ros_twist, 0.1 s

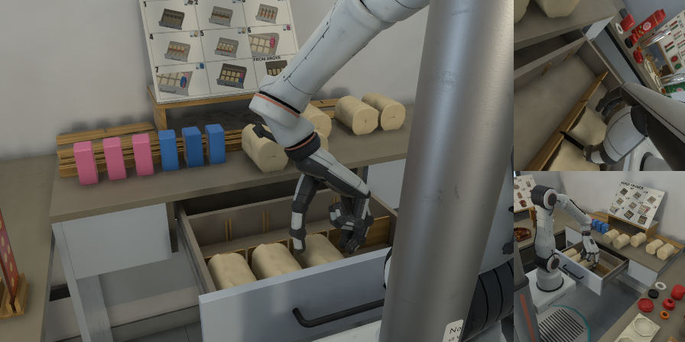R 375 -14 85, -26 20 -95, 0 -98 -21, 83, tips 21 14 177, 34 119 178, 9 119 178, -14 57 94, -30 55 85. Base. Camera -231 335 583, 85 -30 -44, -34 -94 -1

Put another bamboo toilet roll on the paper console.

twist: {linear: {x: -0.004, y: -0.005, z: -0.028}, angular: {x: 0.00, y: 0.00, z: 0.00}}
gripper: {position: 0.083}
thumb: {thumb_x: 0.000, thumb_y: 0.000, thumb_z: 0.000}
index: {index_x: 0.000, index_y: 0.000, index_z: 0.000}
middle: {middle_x: 0.000, middle_y: 0.000, middle_z: 0.000}
ring: {ring_x: 0.000, ring_y: 0.000, ring_z: 0.000}
little: {little_x: 0.000, little_y: 0.000, little_z: 0.000}
cmd_vel: {linear: {x: 0.000, y: 0.000}, angular: {z: 0.00}}
